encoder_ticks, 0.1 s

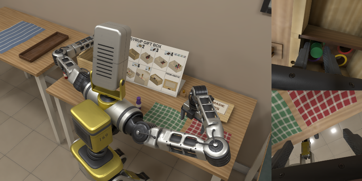R joints 138 71 -122 128 -70 92 -126, 320 -278 191, 0 0 -100, 0 -100 0, 110. L joints 47 86 -46 88 87 -91 107, 375 533 89, 0 0 -100, 96 28 0, 30. Torso joints 351. Base. Camera -434 -689 1150, 50 54 -67, 73 -68 0
3614,2855,665,3509,1248,3098,612,110,2588,3025,1527,3051,3039,1008,3271,30,351,0,0,2048

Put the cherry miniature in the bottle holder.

3615,2856,664,3509,1248,3099,611,110,2622,3025,1557,3052,3039,944,3270,34,351,0,0,2048
